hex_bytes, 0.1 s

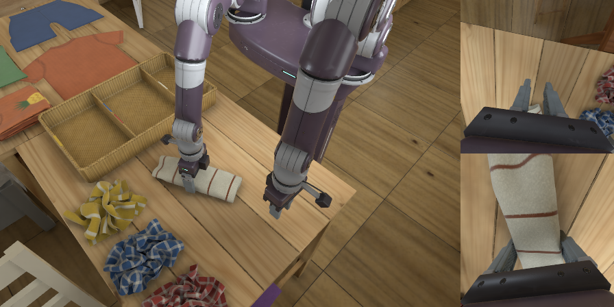R -110 812 530, 0 100 -1, 33 1 94, 79. L 122 709 370, 0 100 0, -73 -1 -69, 28. Base. Camera 831, 0 79 61, 100 1 0

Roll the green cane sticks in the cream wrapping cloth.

8007FF8007E980981B03D800800800800800800B31800800800
